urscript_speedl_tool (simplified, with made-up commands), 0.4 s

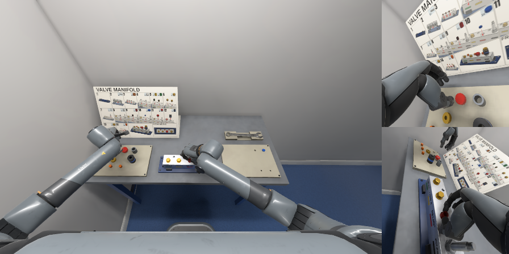R -5 697 329, 0 100 -1, -79 0 62, 4, tips 17 31 108, 25 58 109, 6 45 63, -14 43 56. L -395 651 417, 0 100 1, 50 1 -86, 38, tips 16 -19 123, 26 -74 125, 6 -74 125, -13 -41 66. Base. Head 0 52. Camera 753, 0 78 62, 100 0 0

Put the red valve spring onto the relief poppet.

right: speedl(in_tool([0.000, 0.000, 0.000, 0.00, 0.00, 0.00]), a=5)
right: rq_move(232)
right: set_thumb([-0.002, -0.016, 0.001])
right: set_index([0.002, 0.016, 0.003])
right: set_middle([0.000, 0.000, 0.000])
right: set_ring([0.000, 0.000, 0.000])
left: speedl(in_tool([0.000, 0.000, 0.000, 0.00, 0.00, 0.00]), a=5)
left: rq_move(152)
left: set_thumb([0.000, 0.000, 0.000])
left: set_index([0.000, 0.000, 0.000])
left: set_middle([0.000, 0.000, 0.000])
left: set_ring([0.000, 0.000, 0.000])
set_base([0.000, 0.000, 0.000])
set_head([0.00, 0.00])
